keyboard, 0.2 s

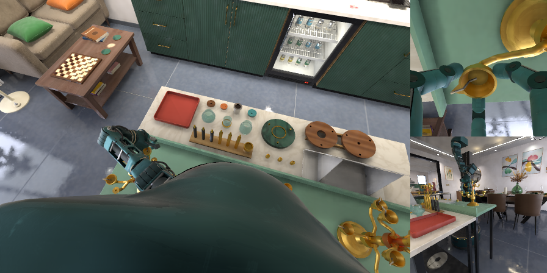R -283 795 331, 1 100 -1, -77 0 -64, 43, tips 0 -31 152, 25 14 153, -26 15 152. Base. Camera 1719, 0 89 46, 100 0 0

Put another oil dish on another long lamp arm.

> z4 thumb 0 -2 0 index 2 2 0 middle -1 2 1
